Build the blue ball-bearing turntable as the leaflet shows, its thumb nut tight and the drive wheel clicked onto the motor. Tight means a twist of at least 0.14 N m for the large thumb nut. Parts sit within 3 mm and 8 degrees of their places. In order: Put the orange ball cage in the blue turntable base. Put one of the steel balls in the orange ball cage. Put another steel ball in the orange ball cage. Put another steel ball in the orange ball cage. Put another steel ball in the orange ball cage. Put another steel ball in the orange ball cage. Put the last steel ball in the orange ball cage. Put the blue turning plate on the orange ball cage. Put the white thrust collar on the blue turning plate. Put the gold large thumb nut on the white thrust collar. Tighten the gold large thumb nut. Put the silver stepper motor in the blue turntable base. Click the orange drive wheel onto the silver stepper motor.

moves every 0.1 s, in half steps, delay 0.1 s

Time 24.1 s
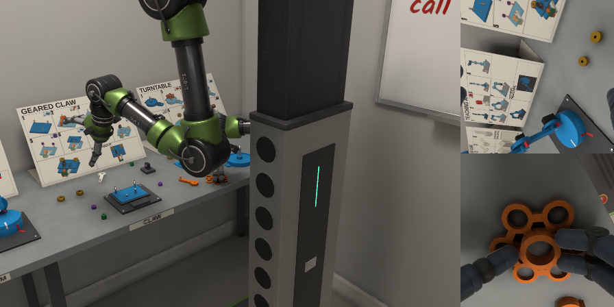C524 R482676592500600500514500401030t500476629i512523631m488523631e567603557 L380620545433556548545583467126t500575645i512426647m488426647e479603481

Rt500505498
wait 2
R500496500
R500492500
R499484498
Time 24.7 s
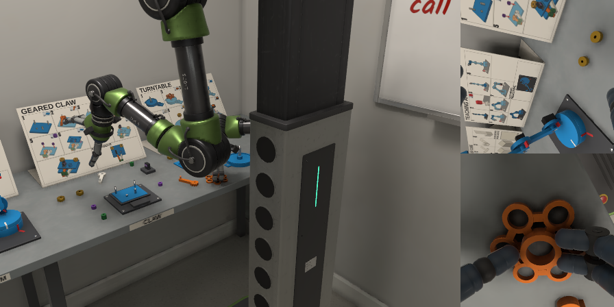C524 R482676592500600500514500401030t500476630i512523631m488523631e567603557 L380620545433556548545583467126t500575645i512426647m488426647e479603481

R501478497
R501474497
R500472500
R500472500
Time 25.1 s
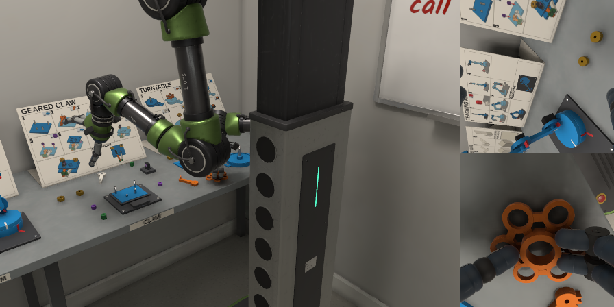C524 R482673592500600500514500401030t500476630i512523631m488523631e568603557 L380620545433556548545583467126t500575645i512426647m488426647e479603481

R503476501
R502484499
hold
hold
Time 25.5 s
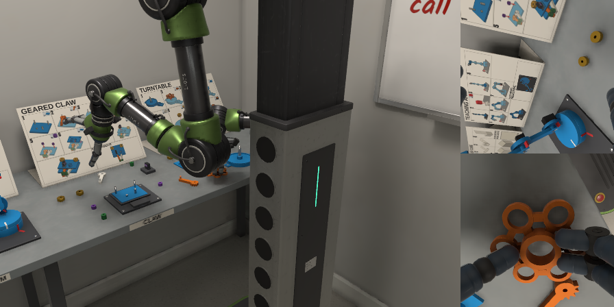C524 R482669592500600500514500401030t500476630i512523631m488523631e568603556 L380620545433556548545583467126t500575645i512426647m488426647e479603481

hold
R505492507
R510482515
R515472524
R520464531503498501500
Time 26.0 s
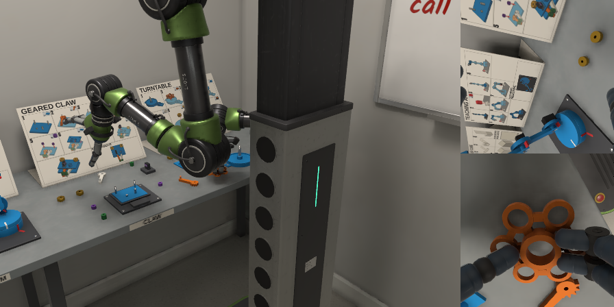C524 R483668593500600500514500401030t500476630i512523631m488523631e569603556 L380620545433556548545583467126t500575645i512426647m488426647e479603481

R525456540
R531448548
R533448554
R537452559
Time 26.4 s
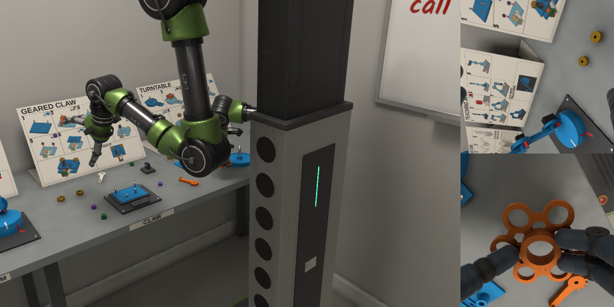C524 R486661599500600500515500401030t500476630i512523631m488523631e570602553 L380620545433556548545583467126t500575645i512426647m488426647e479603481

R540460562
R543468565t500504498m500496498
R544480567
R547488568
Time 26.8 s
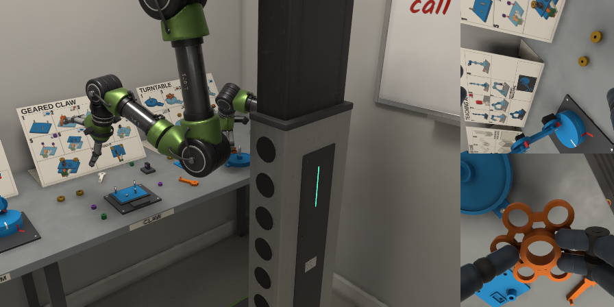C524 R492654610500600500515500401029t500476630i512523631m488523631e570602548 L380620545433556548545583467126t500575645i512426647m488426647e479603481

R546496566
R546498566
R542500561t500505498m500497499
R535500555
